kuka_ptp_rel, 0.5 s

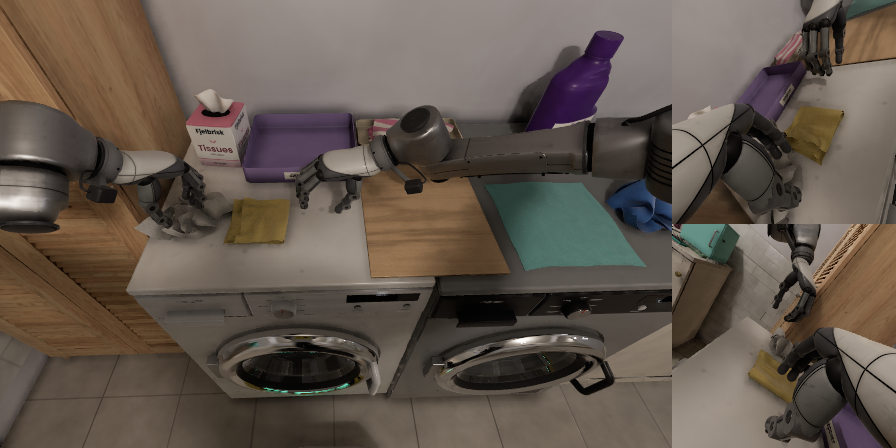R joints 77 48 -95 91 -22 27 94, 592 28 83, 1 35 -94, 1 94 35, 55, tips 13 14 134, 25 86 135, 7 85 135, -11 87 131. L joints 95 90 -117 136 48 -30 55, 537 279 123, 0 0 -100, -84 55 0, 45, tips 14 -21 134, 25 -81 136, 7 -82 135, -11 -82 131. Torso joints 705. Base. Head 0 49. Camera 134 1 551, 66 0 -75, 0 -100 0

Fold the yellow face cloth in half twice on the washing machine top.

R: PTP_REL {A1 -0.17, A2 0.60, A3 0.10, A4 0.40, A5 -0.05, A6 0.17, A7 -0.17}
R: GRIP(49.5)
R: SET_thumb({thumb_x 0.3, thumb_y 3.0, thumb_z 0.0})
R: SET_ring({ring_x 0.0, ring_y -1.2, ring_z 0.0})
L: PTP_REL {A1 -11.99, A2 -9.30, A3 6.63, A4 0.92, A5 -23.22, A6 -17.66, A7 32.77}
L: GRIP(38.8)
L: SET_thumb({thumb_x 0.5, thumb_y -3.1, thumb_z 0.0})
L: SET_index({index_x 0.0, index_y 3.7, index_z 0.0})
L: SET_middle({middle_x 0.0, middle_y 3.2, middle_z -0.1})
L: SET_ring({ring_x 0.0, ring_y 3.1, ring_z 0.0})
